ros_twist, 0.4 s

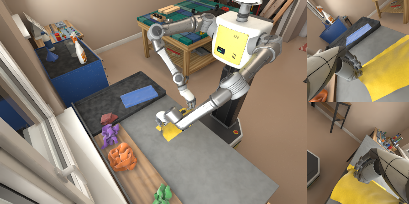R 461 13 101, 0 0 -100, -3 100 0, 0, tips 18 46 132, 25 62 134, 6 62 134, -11 60 131. L 704 22 100, 1 0 -100, -4 100 0, 0, tips 18 -44 133, 25 -58 135, 7 -60 135, -11 -55 132. Base. Camera 1134 607 1061, -37 -59 -72, -81 59 -7

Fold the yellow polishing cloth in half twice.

right_twist: {linear: {x: -0.046, y: 0.001, z: 0.102}, angular: {x: 0.00, y: 0.01, z: -0.04}}
right_gripper: {position: 0.000}
right_thumb: {thumb_x: 0.000, thumb_y: 0.003, thumb_z: -0.001}
right_index: {index_x: 0.000, index_y: 0.000, index_z: 0.000}
right_middle: {middle_x: 0.000, middle_y: -0.003, middle_z: 0.001}
right_ring: {ring_x: 0.000, ring_y: 0.000, ring_z: 0.000}
left_twist: {linear: {x: -0.044, y: -0.004, z: 0.109}, angular: {x: 0.00, y: 0.02, z: -0.05}}
left_gripper: {position: 0.000}
left_thumb: {thumb_x: 0.000, thumb_y: 0.000, thumb_z: 0.000}
left_index: {index_x: 0.000, index_y: 0.000, index_z: 0.000}
left_middle: {middle_x: 0.000, middle_y: 0.000, middle_z: 0.000}
left_ring: {ring_x: 0.000, ring_y: 0.000, ring_z: 0.000}
cmd_vel: {linear: {x: 0.000, y: 0.000}, angular: {z: 0.000}}
